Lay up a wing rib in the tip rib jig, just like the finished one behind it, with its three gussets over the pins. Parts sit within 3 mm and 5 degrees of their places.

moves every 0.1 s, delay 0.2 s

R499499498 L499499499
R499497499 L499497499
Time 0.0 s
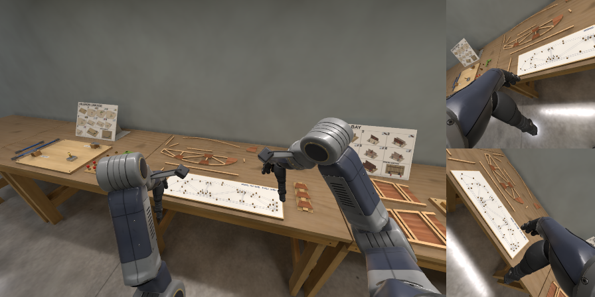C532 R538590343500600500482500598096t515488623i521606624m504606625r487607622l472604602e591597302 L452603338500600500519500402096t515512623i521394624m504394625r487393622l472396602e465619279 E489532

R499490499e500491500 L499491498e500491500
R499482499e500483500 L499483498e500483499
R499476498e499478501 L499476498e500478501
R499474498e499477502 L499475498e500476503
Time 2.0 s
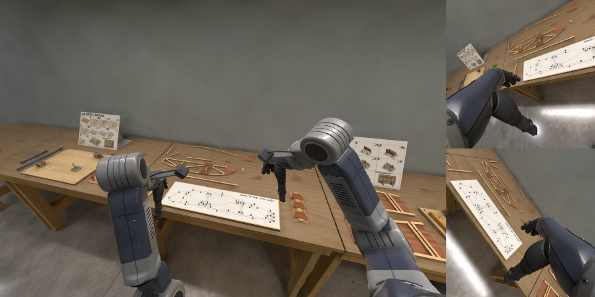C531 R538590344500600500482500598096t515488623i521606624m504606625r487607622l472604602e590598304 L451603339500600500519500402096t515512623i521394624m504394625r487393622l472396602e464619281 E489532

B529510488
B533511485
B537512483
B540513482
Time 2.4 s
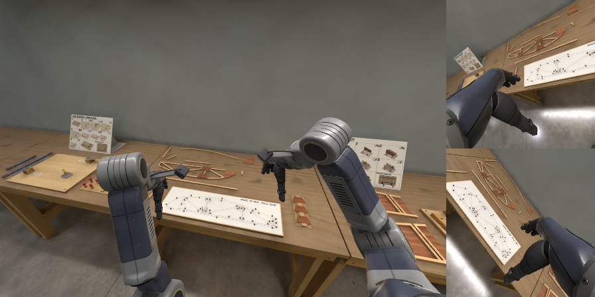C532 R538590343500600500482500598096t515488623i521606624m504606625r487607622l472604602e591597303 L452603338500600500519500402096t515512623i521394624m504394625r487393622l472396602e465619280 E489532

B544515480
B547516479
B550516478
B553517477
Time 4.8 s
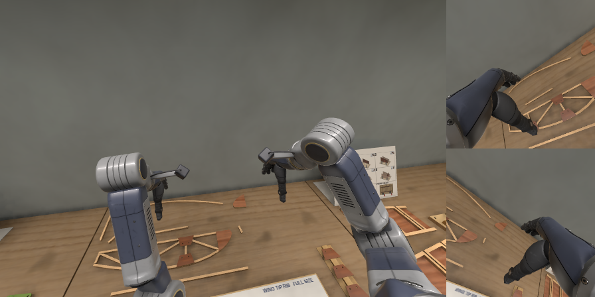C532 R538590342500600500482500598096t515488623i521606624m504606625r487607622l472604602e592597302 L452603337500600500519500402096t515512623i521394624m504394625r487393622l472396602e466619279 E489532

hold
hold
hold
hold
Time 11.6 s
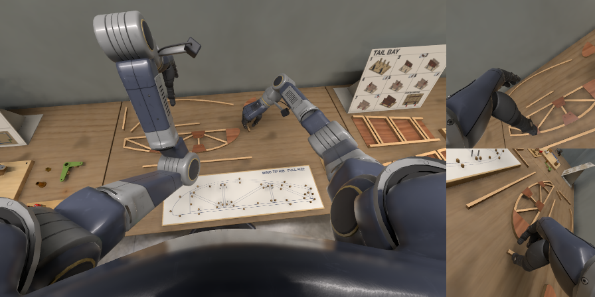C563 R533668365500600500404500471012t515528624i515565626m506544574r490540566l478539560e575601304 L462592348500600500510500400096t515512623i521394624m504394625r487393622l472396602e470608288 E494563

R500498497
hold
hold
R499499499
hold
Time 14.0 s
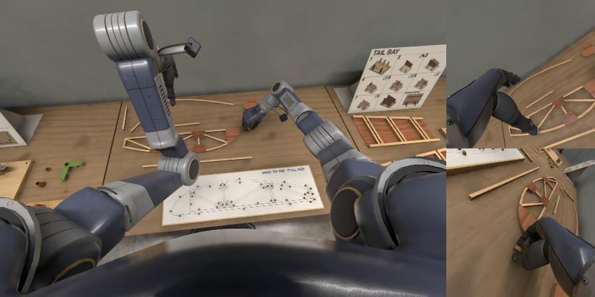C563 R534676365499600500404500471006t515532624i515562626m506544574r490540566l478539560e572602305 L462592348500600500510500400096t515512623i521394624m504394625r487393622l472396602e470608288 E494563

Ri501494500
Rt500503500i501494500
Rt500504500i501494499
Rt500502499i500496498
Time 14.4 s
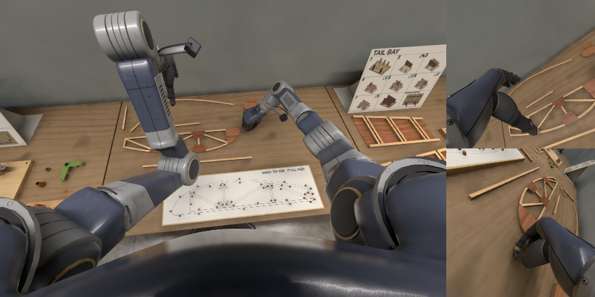C563 R534676365499600500404500471000t515535624i516556626m506544574r490540566l478539560e572602305 L462592348500600500510500400096t515512623i521394624m504394625r487393622l472396602e470608288 E494563

Rt501508497i501492496m500500498r500501498l501500498
Rt501513495i502487495m500500497r500500497
Rt502514495m500500497r500500497l501500497
Ri503487495m500500497r500500497
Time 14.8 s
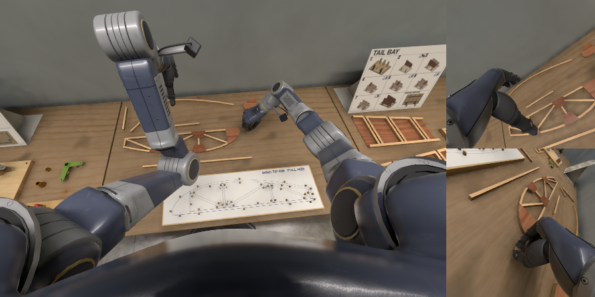C563 R534676365499600500404500471000t515536624i516554625m506544572r490540564l479539558e572602305 L462592348500600500510500400096t515512623i521394624m504394625r487393622l472396602e470608288 E494563

Rm500500497r500500497l501500497
Rt502512496i502486494m500500497r500500497
Rm500500497r500500497l500500498
Rm500500497r500501497l500500498e502494505
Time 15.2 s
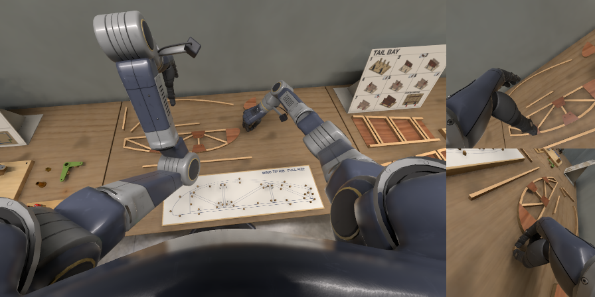C563 R534676365499600500404500471000t515537623i518554625m506544568r490540561l479539555e572602305 L462592348500600500510500400096t515512623i521394624m504394625r487393622l472396602e470608288 E494563

hold
Rm500500497r500501498l500501498e504490507
Re505488508
Re503489507
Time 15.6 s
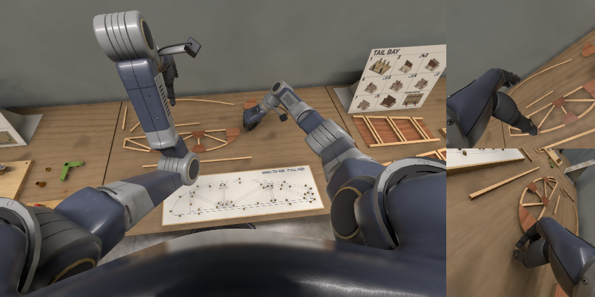C563 R534676365500600500404500471000t515536624i516554625m506544565r490541558l479540553e574600306 L462592348500600500510500400096t515512623i521394624m504394625r487393622l472396602e470608288 E494563

Ri502487495m500501498r499501499l500501499e502491507
R500497498
R500489498e506492503
R501481496r500502499l500501500
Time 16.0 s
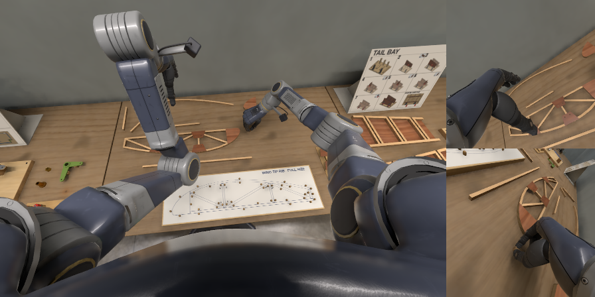C563 R534675365500600500404500471000t515536624i516554625m506545563r490542557l478541551e577596308 L462592348500600500510500400096t515512623i521394624m504394625r487393622l472396602e470608288 E494563

R506472490
R512469481500502500500
R519479469500504500500e541500472
R524492461499505501500
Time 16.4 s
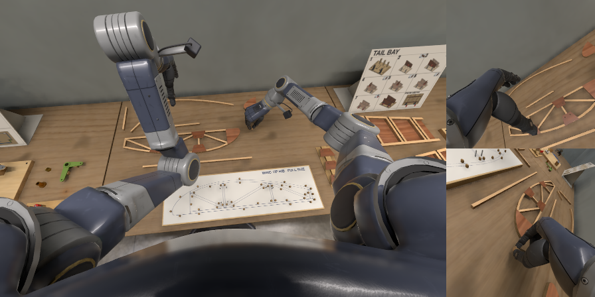C563 R537665361500600501404500473000t515536624i516554625m506545562r490543556l478542551e588593303 L462592348500600500510500400096t515512623i521394624m504394625r487393622l472396602e470608288 E494563

R526497459499505502500
R527497460500505501500e529507458
R526497460500505501500
R527497459499504501500
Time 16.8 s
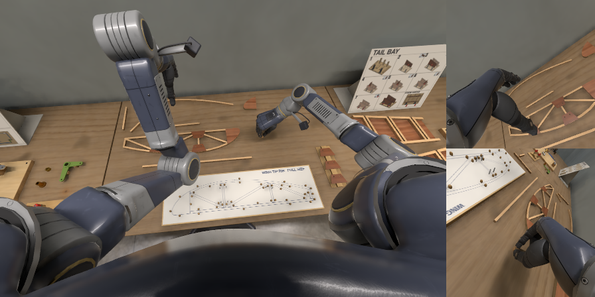C563 R548662344498600501402499480000t515536624i516554625m506545562r490543556l478542551e604596284 L462592348500600500510500400096t515512623i521394624m504394625r487393622l472396602e470608288 E494563

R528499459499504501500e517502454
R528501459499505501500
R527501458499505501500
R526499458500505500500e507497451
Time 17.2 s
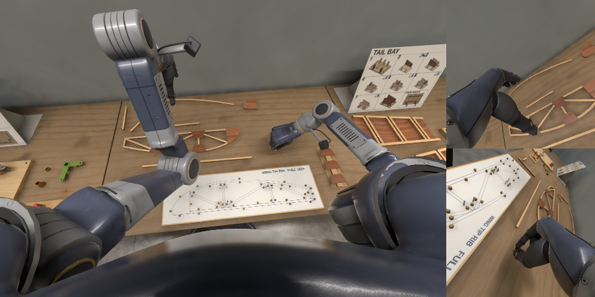C563 R560662326497600501401497488000t515536624i516554625m506545562r490543556l478542551e612597262 L462592348500600500510500400096t515512623i521394624m504394625r487393622l472396602e470608289 E494563

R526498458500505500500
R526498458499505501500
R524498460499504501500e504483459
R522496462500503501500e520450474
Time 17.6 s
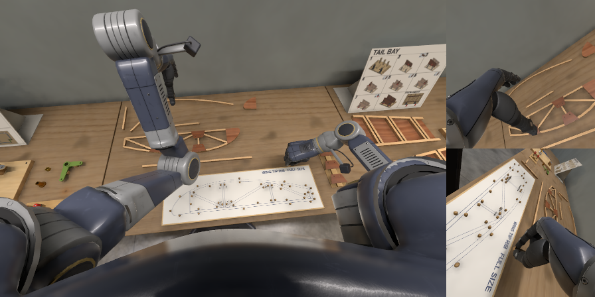C563 R572661308496600502400496496000t515536624i516554625m506545562r490543556l478542551e613596239 L462592348500600500510500400096t515512623i521394624m504394625r487393622l472396602e470608289 E494563

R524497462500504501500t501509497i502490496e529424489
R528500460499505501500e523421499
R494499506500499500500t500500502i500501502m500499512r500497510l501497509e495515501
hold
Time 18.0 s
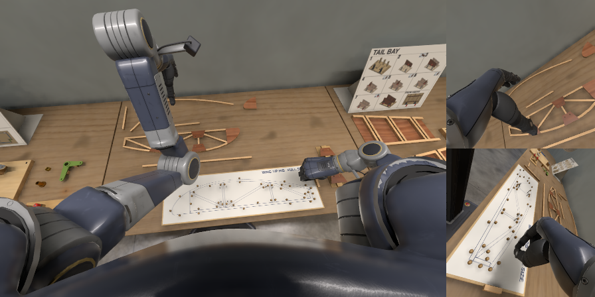C563 R583660291494600501400494502000t515540623i517550624m506545562r490543556l478542551e622568232 L462591348500600500510500400096t515512623i521394624m504394625r487393622l472396602e470608289 E494563

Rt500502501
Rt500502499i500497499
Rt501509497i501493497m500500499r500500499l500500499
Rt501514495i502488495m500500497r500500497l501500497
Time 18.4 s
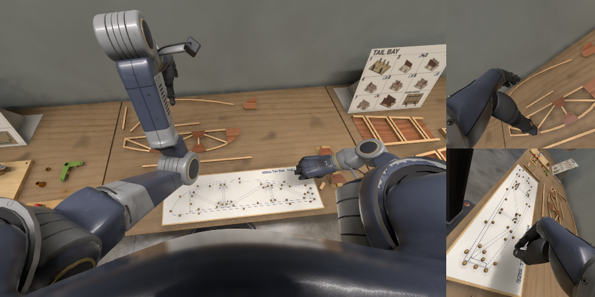C563 R579661297494600502400494499000t515538625i517550625m506544574r490540566l479539560e619581231 L462592348500600500510500400096t515512623i521394624m504394625r487393622l472396602e470608288 E494563

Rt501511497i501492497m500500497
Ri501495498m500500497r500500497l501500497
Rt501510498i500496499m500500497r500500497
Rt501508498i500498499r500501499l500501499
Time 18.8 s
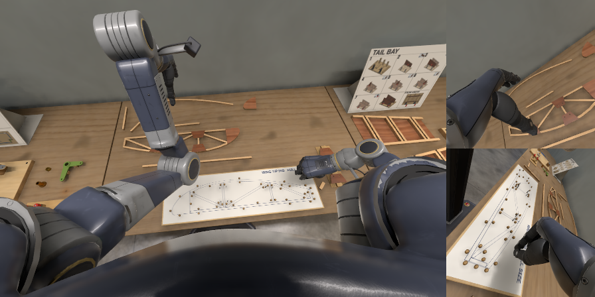C563 R578661297494600502400494499000t514538625i517548624m506544571r490540562l479539557e619581232 L462592348500600500510500400096t515512623i521394624m504394625r487393622l472396602e469608289 E494563

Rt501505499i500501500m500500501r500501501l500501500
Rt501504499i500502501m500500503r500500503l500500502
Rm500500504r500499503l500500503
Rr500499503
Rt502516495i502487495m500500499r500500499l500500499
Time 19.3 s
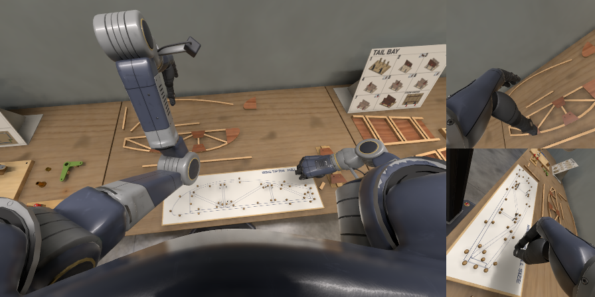C563 R579661297494600502400494499000t514539625i517550625m506544571r490541563l479539557e619581232 L462592348500600500510500400096t515512623i521394624m504394625r487393622l472396602e470608289 E494563

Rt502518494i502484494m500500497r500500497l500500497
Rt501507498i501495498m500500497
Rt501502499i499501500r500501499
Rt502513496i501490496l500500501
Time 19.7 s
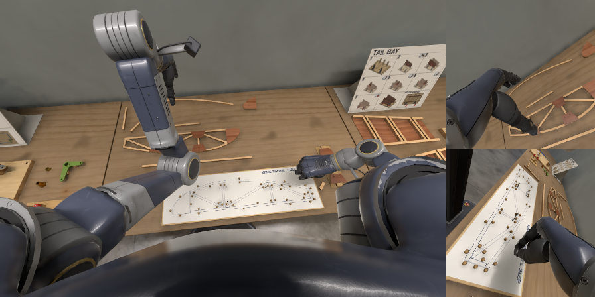C563 R579661297494600502400494499000t514540625i517549625m506544570r490540562l479540556e619581232 L462592348500600500510500400096t515512623i521394624m504394625r487393622l472396602e470608289 E494563

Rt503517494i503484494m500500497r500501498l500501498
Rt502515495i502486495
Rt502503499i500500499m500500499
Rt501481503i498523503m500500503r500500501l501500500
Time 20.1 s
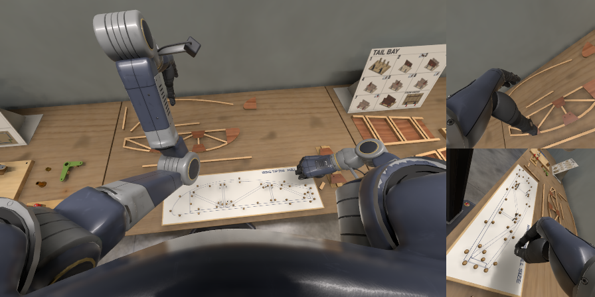C563 R579661297494600502400494499000t514542624i517551626m506544568r490541561l478540555e619581232 L462592348500600500510500400096t515512623i521394624m504394625r487393622l472396602e470608289 E494563

Rt500468503i497545501m500500505r500500502l501499502
Rt502460501i499548499m500500506r500500504l501498503
Rt501463495m500500502l500498503
Rt501476495i501516496m500500502l500499502
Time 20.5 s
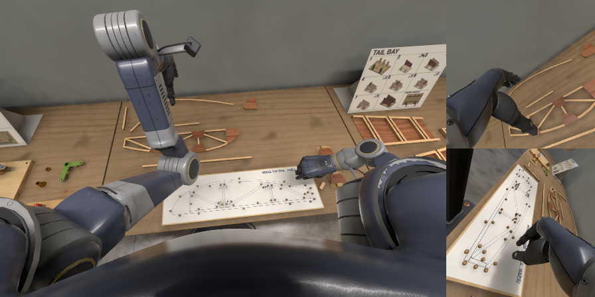C563 R579661297494600502400494499030t514518628i514581629m506544571r490541561l479540555e619581232 L462592348500600500510500400096t515512623i521394624m504394625r487393622l472396602e470608289 E494563

Rr500500502l500500502
hold
hold
Rr500499501l500501501
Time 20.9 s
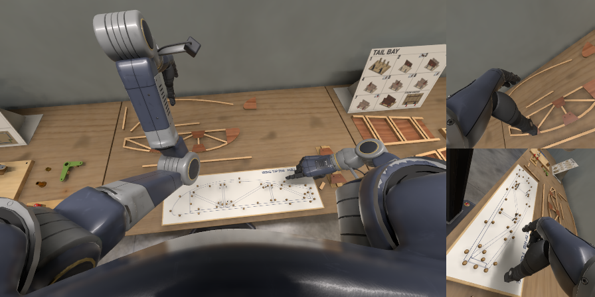C563 R579661297494600502400494499071t515488623i515605624m506544574r490541565l479538558e619581232 L462592348500600500510500400096t515512623i521394624m504394625r487393622l472396602e470608289 E494563

hold
R501500499500501500500t500512502i500494502
R504501498500503500500t500516501i500489502e504491501
R508502497500507499500t500515497i500488501e507481502
R515503496500511499500t500511492i500489497e508474501
R520504495500514499500t501512484i500491491e507472501
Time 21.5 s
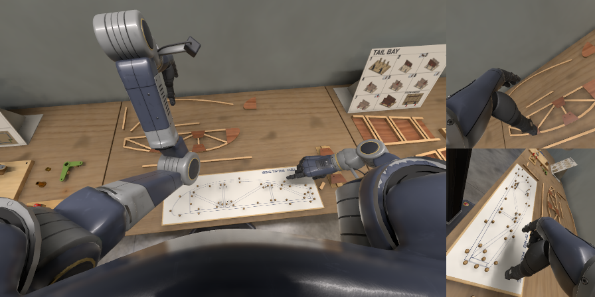C563 R580661297495600502400495502054t515501624i515596626m506544574r490540566l479539560e620576232 L462592348500600500510500400096t515512623i521394624m504394625r487393622l472396602e470608289 E494563

R522504495499516499500t501509486i501488482e505473501
R522504495499516499500t501511491i501490486e503477501
R521505495500516499500t501511496i501490492e502480501
R521506496500516498500t501510499i501490499e502484501
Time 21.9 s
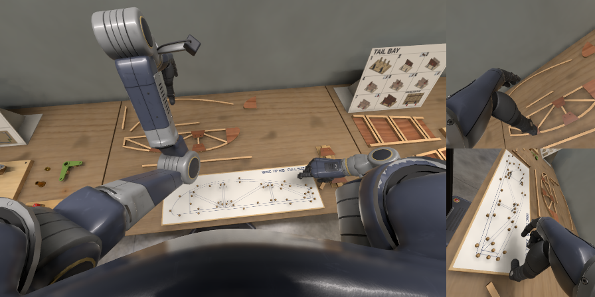C563 R589663296496600501403496524031t516515608i516579612m506544574r490540566l479539560e623565232 L462592348500600500510500400096t515512623i521394624m504394625r487393622l472396602e469608288 E494563

R522505496499516498500t500505500i500497500e502487501
R521504497499516499500t499499500i500499499m500500499r500500499l500500499e501489501 L499499499e500500502
R520502497500515499500i500496500m500500501r499500500l500499500e500489501
R518503496500513499500t500501500m500500501r499500500e500491502 Le500498497
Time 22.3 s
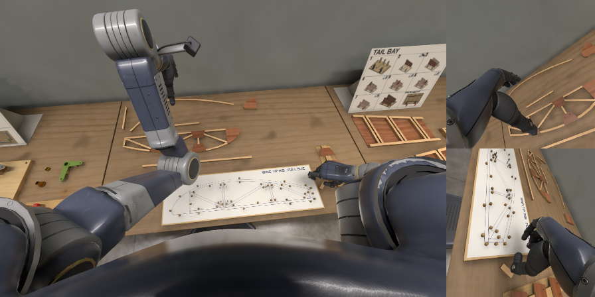C563 R599664294499600501412499547017t517526607i517571608m506544574r490540566l479539560e623556232 L462590348500600500510500400096t515512623i521394624m504394625r487393622l472396602e470606290 E494563

R513504496500510499500t501503500r500500501l500500501
R508501498500506499500t500501499i500498499r501500500e500497501
R503499499500503499500t501504499i501495498m500500498r500501498l500501498
R500500499t500501500i500499500m499500500r500501500l500500499
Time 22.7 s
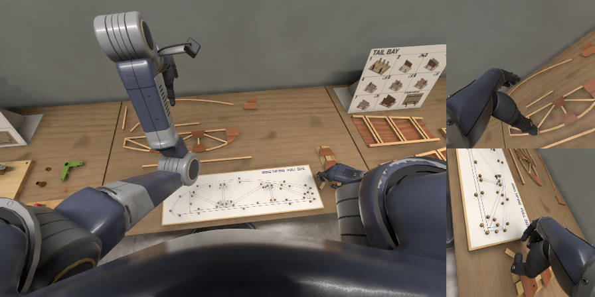C563 R606667293500600501422500563014t517526607i517567608m506544575r490540566l479539560e623556232 L462592348500600500510500400096t515512623i521394624m504394625r487393622l472396602e469608289 E494563

Rt500501500i500498500m500500499r500500499
Ri500502501m500500501r500500501l500500501
hold
Rr500500501
R498499499
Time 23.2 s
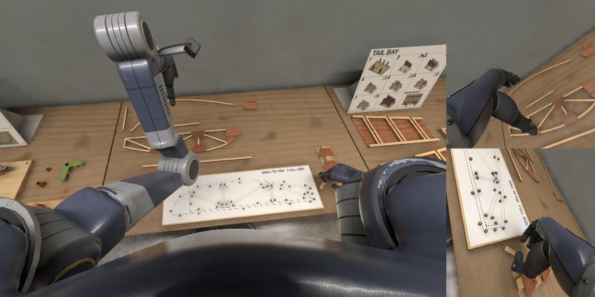C563 R607668293501600500423500564012t517528606i518566608m506544574r490541566l478539559e623556232 L462592348500600500510500400096t515512623i521394624m504394625r487393622l472396602e469608288 E494563

hold
hold
R499499499
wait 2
R500502500500501500500
R501506501500502500500
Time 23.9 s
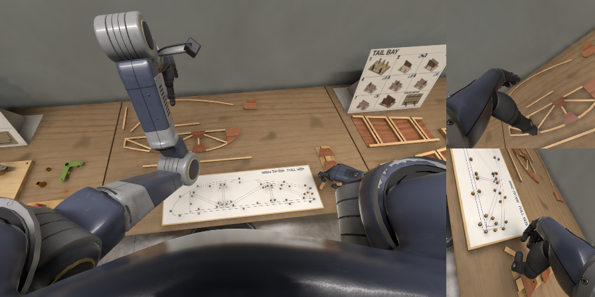C563 R607668293501600500423500564012t517528606i518566608m506544574r490540566l478539560e623556232 L462592348500600500510500400096t515512623i521394624m504394625r487393622l472396602e469608288 E494563

R502511502500505500500
R502515503500507500500
R502517502500506500500
R502518502500505500500
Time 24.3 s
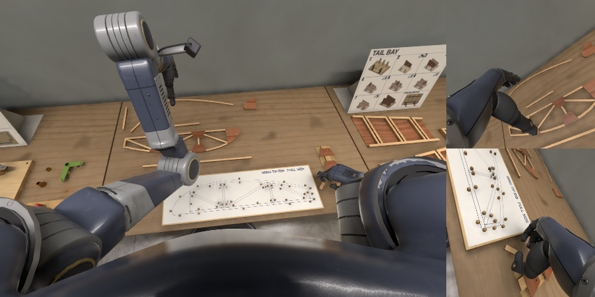C563 R608673294500600500427500569012t517528606i518566608m506544574r490540566l478539560e623561232 L462592348500600500510500400096t515512623i521394624m504394625r487393622l472396602e469608288 E494563

R501514501500504500500
R500509500
R500504499
R499501499
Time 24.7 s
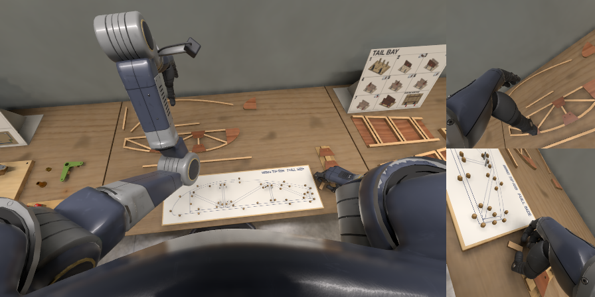C563 R609679295500600500431500573012t517528606i518566608m506544574r490540566l478539560e622567232 L462592348500600500510500400096t515512623i521394624m504394625r487393622l472396602e469608288 E494563

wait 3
R499500499
R498502498
hold
R499501498
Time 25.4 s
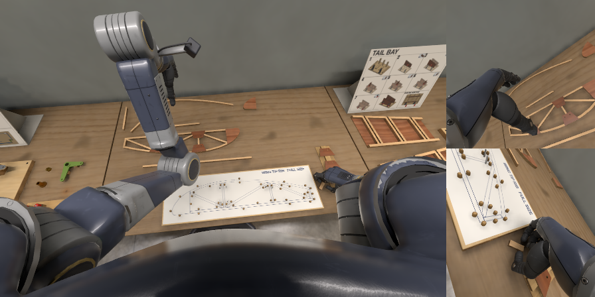C563 R609680295500600500431500573012t517528606i518566608m506544574r490540566l478539560e622568232 L462592348500600500510500400096t515512623i521394624m504394625r487393622l472396602e469608288 E494563

hold
R499500499
hold
hold
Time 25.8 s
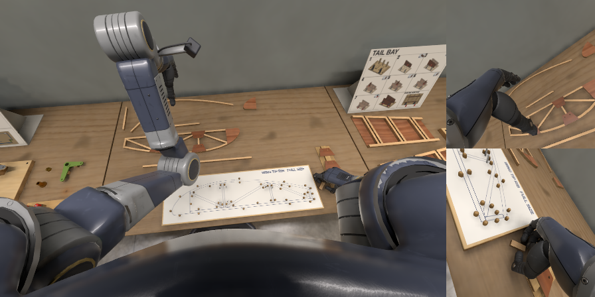C563 R608681295500600500431500573012t517528606i518566608m506544574r490540566l478539560e622568232 L462592348500600500510500400096t515512623i521394624m504394625r487393622l472396602e469608288 E494563

Rt501502501i500497500
Rt500504501i500495500
Rt500504500i500495500
Rt500503500i501495500
Rt501502500i501495500
Rt500502500i500495500
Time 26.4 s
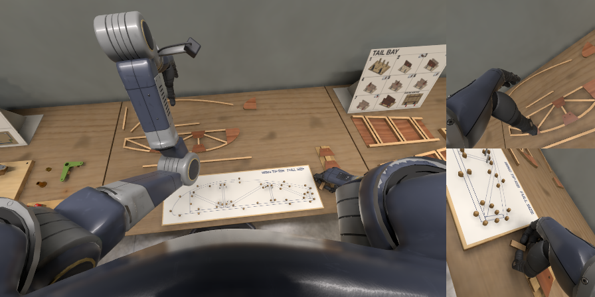C563 R608681295500600500431500573005t517532607i518560608m506544574r490540566l478539560e622569232 L462592348500600500510500400096t515512623i521394624m504394625r487393622l472396602e469608288 E494563

Rt500503500i500495500
R500500499t500499499i500499499
Rt500501498i500497497m500500499r500500499l500500499
Rt500503498i501496497m500500497r500500497l501500497
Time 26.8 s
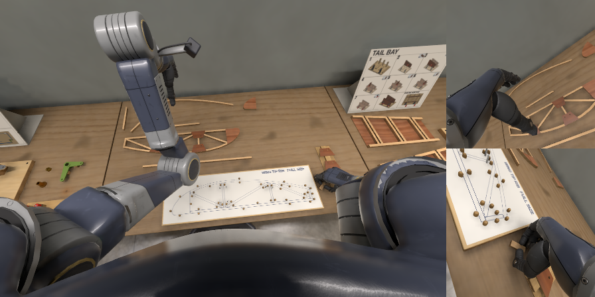C563 R608681295500600500431500573002t518533607i518557609m506544574r490540566l478539560e622569232 L462592348500600500510500400096t515512623i521394624m504394625r487393622l472396602e469608288 E494563

R499500499
Rm500500497r500500497l501500497
Rm500500497r500500497
Rm500500497r500500497l500500498
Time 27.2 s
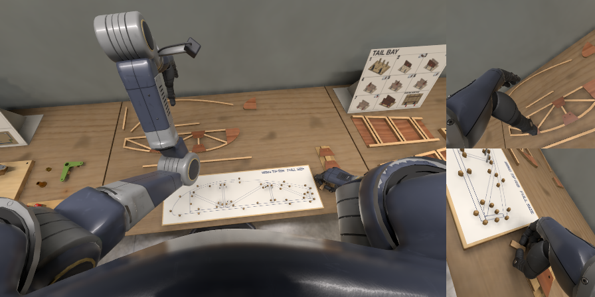C563 R609681295500600500431500573002t518534606i519557608m506544571r490540563l479539556e622569232 L462592348500600500510500400096t515512623i521394624m504394625r487393622l472396602e469608289 E494563

Rm500500497r500500497l500500498
hold
Rm500500497r500501498l500501498
hold
R498498499
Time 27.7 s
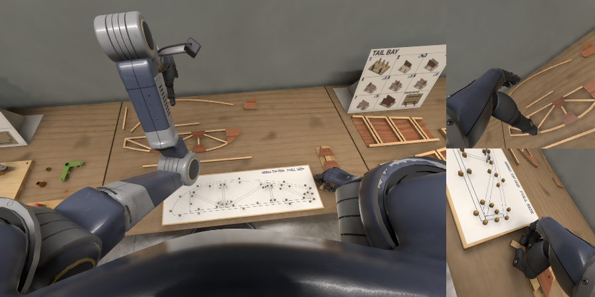C563 R609681295500600500431500573001t518534606i519557608m506544567r490540559l479540554e622569232 L462592348500600500510500400096t515512623i521394624m504394625r487393622l472396602e469608288 E494563

R498495499m500501499r500501499l500501499
R499493499e502493502
R499491499
R498490499
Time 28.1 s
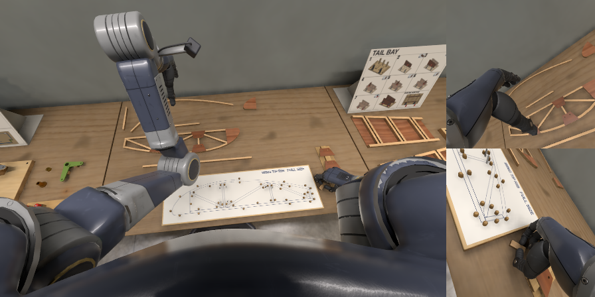C563 R608680295500600500431500573002t518534606i519557608m506544565r490542558l479541552e623567232 L462592348500600500510500400096t515512623i521394624m504394625r487393622l472396602e469608289 E494563

R499490499
R500492499e501492502
R500493499
R500495499
